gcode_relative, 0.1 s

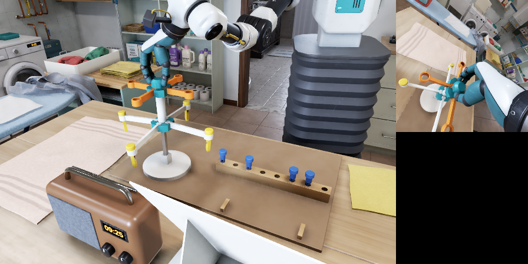R 526 -532 294, 1 -1 -100, -42 -91 1, 30, tips 16 23 124, 24 67 126, 6 69 125, -10 42 56, -22 42 51. Base. Camera 1229 -238 553, -84 -23 -49, -24 97 -4

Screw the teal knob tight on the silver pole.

G91 G1 X0.0 Y0.0 Z0.0 A0.5 B0.3 C0.2 S33.0
M100 (thumb) 0.0 -1.4 0.2
M100 (index) 0.3 2.0 0.2
M100 (middle) 0.0 2.1 0.1
